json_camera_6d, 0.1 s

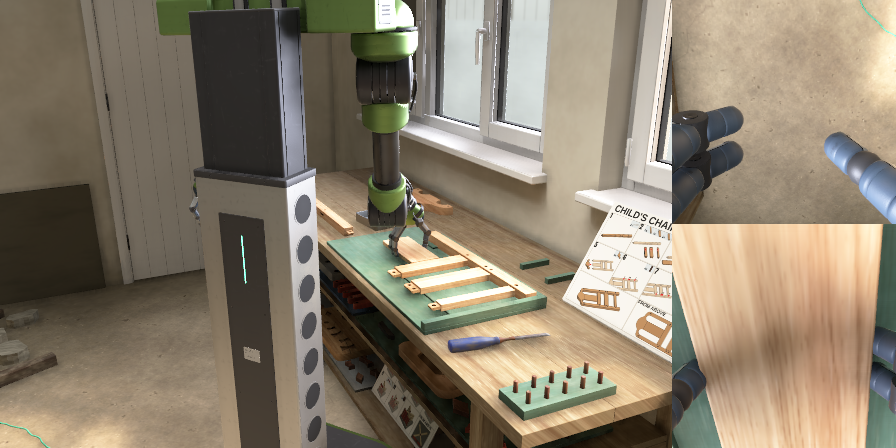R 242 80 2072, 3 95 32, -93 14 -33, 89, tips 0 -52 145, 12 54 147, -12 54 146. L -424 -16 2152, 4 95 32, -94 14 -31, 47, tips 0 33 145, 12 -32 146, -12 -31 146. Base. Camera 774, -3 -95 -32
{"right": {"position": [0.242, 0.080, 2.072], "rotation": [0.355, 0.293, -0.888, -0.935, 0.140, -0.327], "gripper": 0.089, "thumb": [0.000, -0.052, 0.145], "index": [0.012, 0.054, 0.147], "middle": [-0.012, 0.054, 0.146]}, "left": {"position": [-0.424, -0.016, 2.152], "rotation": [0.338, 0.290, -0.895, -0.940, 0.143, -0.309], "gripper": 0.047, "thumb": [0.000, 0.033, 0.145], "index": [0.012, -0.032, 0.146], "middle": [-0.012, -0.031, 0.146]}, "base": [0.000, 0.000, 0.000]}

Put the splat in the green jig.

{"right": {"position": [0.242, 0.084, 2.067], "rotation": [0.355, 0.292, -0.888, -0.934, 0.141, -0.327], "gripper": 0.075, "thumb": [0.000, -0.014, 0.139], "index": [0.012, 0.021, 0.144], "middle": [-0.012, 0.021, 0.144]}, "left": {"position": [-0.424, -0.016, 2.151], "rotation": [0.338, 0.291, -0.895, -0.940, 0.143, -0.309], "gripper": 0.047, "thumb": [0.000, 0.033, 0.145], "index": [0.012, -0.032, 0.146], "middle": [-0.012, -0.032, 0.146]}, "base": [0.000, 0.000, 0.000]}
